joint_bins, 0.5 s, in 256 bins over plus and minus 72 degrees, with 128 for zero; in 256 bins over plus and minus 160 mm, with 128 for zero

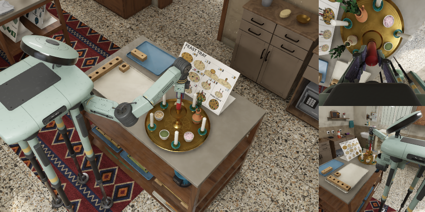R joints 90 109 -72 80 -73 110 -124, 590 -394 1053, 1 0 -100, -87 -49 -1, 26. Torso joints 621. Base. Camera -315 -1086 2377, 46 43 -78, 69 -73 1

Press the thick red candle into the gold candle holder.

129 127 126 130 128 126 129 36 128 128 128 128
